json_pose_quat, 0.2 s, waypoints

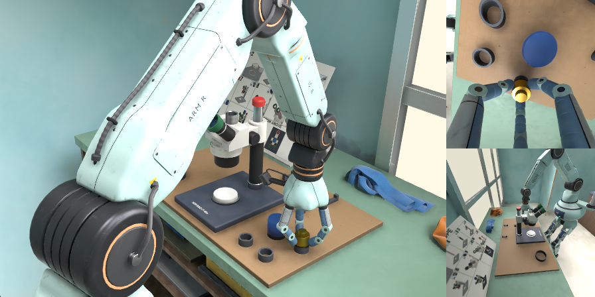R 476 -52 47, 0 0 -100, 89 -45 0, 29, tips 0 -21 145, 20 11 146, -20 11 146. Base. Camera -373 -405 701, 75 49 -44, 55 -84 1
{"arm": {"position": [0.476, -0.052, 0.047], "rotation": [0.001, -0.851, -0.525, 0.001], "gripper": 0.029, "thumb": [0.000, -0.021, 0.145], "index": [0.020, 0.011, 0.146], "middle": [-0.020, 0.011, 0.146]}, "base": [0.000, 0.000, 0.000]}

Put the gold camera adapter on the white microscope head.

{"arm": {"position": [0.475, -0.051, 0.056], "gripper": 0.012, "thumb": [0.000, -0.013, 0.142], "index": [0.009, 0.005, 0.141], "middle": [-0.008, 0.004, 0.141]}}
